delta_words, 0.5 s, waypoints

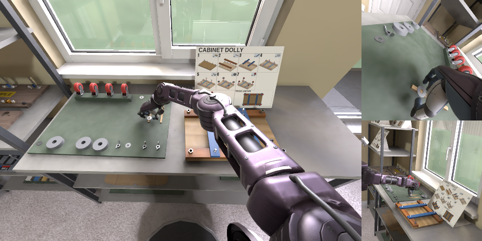R -157 542 481, 0 100 0, -98 0 19, 22, tips 13 15 90, 14 64 91, 5 36 62, -8 34 55, -18 32 50. Base. Head -15 49. Camera 556, 0 75 66, 100 0 0

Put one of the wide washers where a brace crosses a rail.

R left 1 close 10t501505500i501490500m500500500r500500500l500500500 B500500500 E501500
